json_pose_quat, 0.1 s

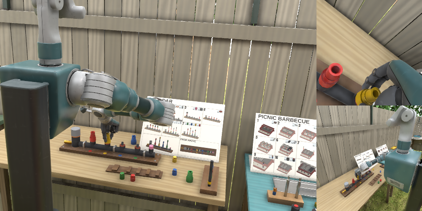R 526 -14 86, 0 1 -100, 100 -4 0, 22, tips 15 27 124, 24 63 126, 5 65 125, -10 43 56, -22 42 51. Base. Camera -869 -568 745, 93 20 -30, 22 -97 5
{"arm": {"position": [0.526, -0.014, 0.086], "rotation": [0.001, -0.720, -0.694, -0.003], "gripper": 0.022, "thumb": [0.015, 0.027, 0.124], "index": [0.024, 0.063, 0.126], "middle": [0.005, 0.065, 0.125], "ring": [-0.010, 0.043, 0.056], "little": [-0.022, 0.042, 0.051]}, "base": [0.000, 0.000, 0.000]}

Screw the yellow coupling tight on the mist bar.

{"arm": {"position": [0.525, -0.012, 0.086], "rotation": [-0.002, -0.778, -0.629, 0.002], "gripper": 0.008, "thumb": [0.019, 0.051, 0.115], "index": [0.021, 0.048, 0.120], "middle": [0.005, 0.052, 0.120], "little": [-0.021, 0.041, 0.051]}}
